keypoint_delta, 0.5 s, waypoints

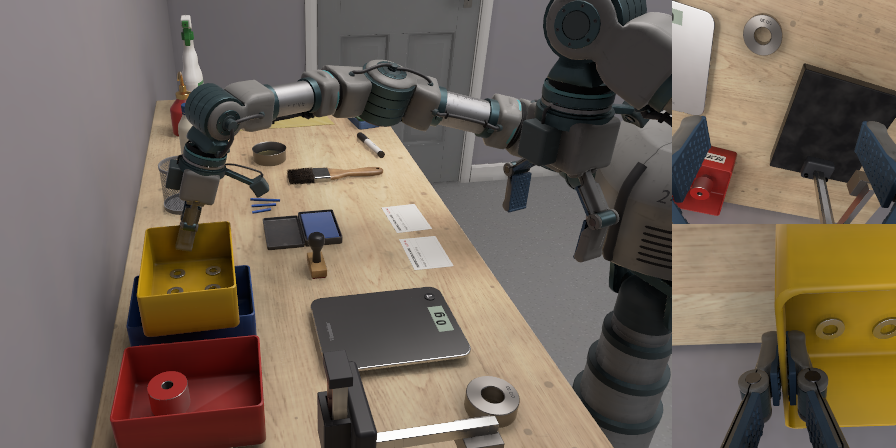R -235 524 824, -30 95 -7, 19 -1 -98, 2. L 225 335 547, 0 100 0, 43 0 -90, 96. Base. Camera 637, 0 51 86, 100 -1 0

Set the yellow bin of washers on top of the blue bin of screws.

R500501500491499537506499463 L500500500 B500500500
